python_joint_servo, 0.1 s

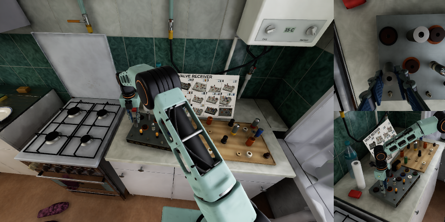R joints -38 55 0 63 0 62 32, 536 392 110, 0 0 -100, 11 -99 0, 26. Torso joints 432. Base. Camera 2 143 712, 72 7 -69, 10 -100 0
arm.servo_j([-0.659, 0.962, -0.001, 1.099, 0.002, 1.082, 0.552])
arm.gripper.move(0.026)
torso.move(0.432)
base.move(0.000, 0.000, 0.000)

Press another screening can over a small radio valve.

arm.servo_j([-0.659, 0.967, -0.001, 1.101, 0.002, 1.073, 0.552])
arm.gripper.move(0.019)
